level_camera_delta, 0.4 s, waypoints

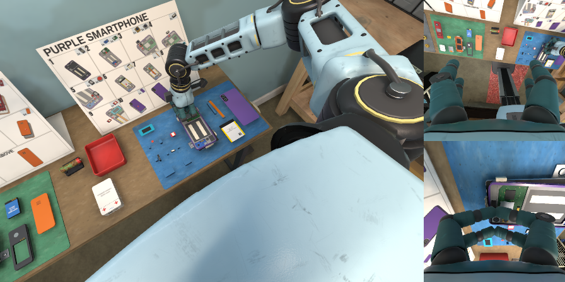R -105 597 399, -10 99 -6, 52 0 -85, 0, tips 19 -4 109, 19 8 109, -19 7 108, -19 -6 108. L -427 144 169, 0 100 0, 76 0 65, 112, tips 19 66 131, 19 -66 131, -19 -66 131, -19 66 131. Base. Head -40 64. Camera 1461, 0 90 44, 100 0 0

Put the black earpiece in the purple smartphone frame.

R477501420500505500502t500496500i500501500m500502501r500497500 L500500500500500500500 B500500500 E500500
